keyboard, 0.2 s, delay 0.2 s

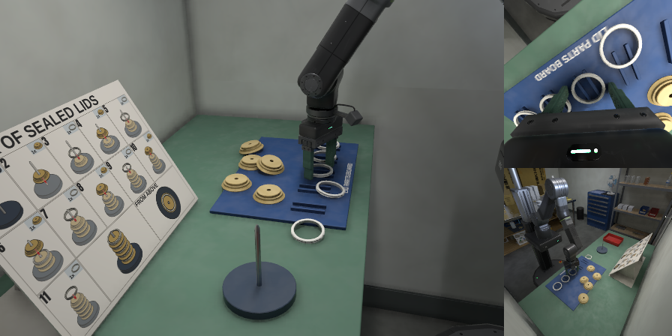R 144 440 887, 0 100 -1, -68 -1 -73, 77. Base. Camera 1226, -2 44 90, 100 4 0

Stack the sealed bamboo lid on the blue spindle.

> s1 x25
